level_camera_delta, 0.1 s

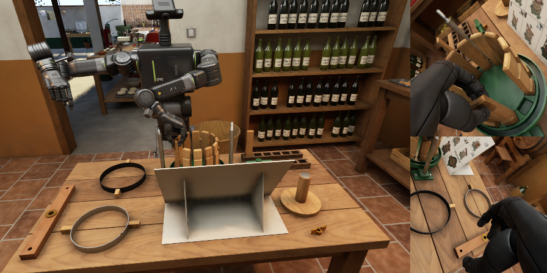R -563 319 940, 0 100 0, 71 0 -70, 35, tips 14 12 124, 15 81 125, 7 44 74, -10 40 66, -22 39 60. L -125 475 888, 3 100 -1, -99 3 -12, 11, tips 15 -32 124, 24 -57 126, 7 -58 125, -10 -43 56, -22 -42 51. Base. Camera 664, -1 45 89, 100 2 0

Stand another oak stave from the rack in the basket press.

R500500501500500500499t500500500i500500500m500500500r500499500l500500499 L503476501500512500511t500505500i500492500m500493500r500501500l500500500 B500500500
